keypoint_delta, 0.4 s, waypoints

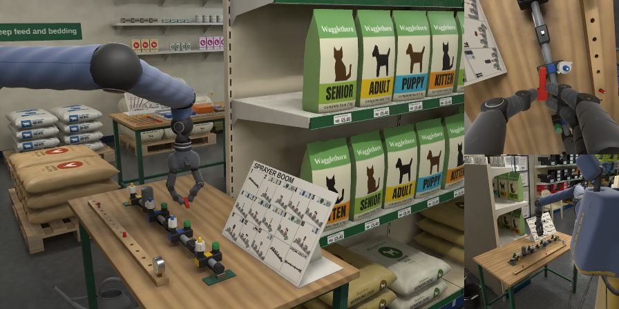R -176 571 1433, 0 100 0, -97 0 -24, 13, tips 0 -18 177, 15 17 179, -15 18 178. Base. Camera 1584, 0 28 96, 100 1 0

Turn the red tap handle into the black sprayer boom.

R526500410486500501514500499t500511496i500490496m500492497
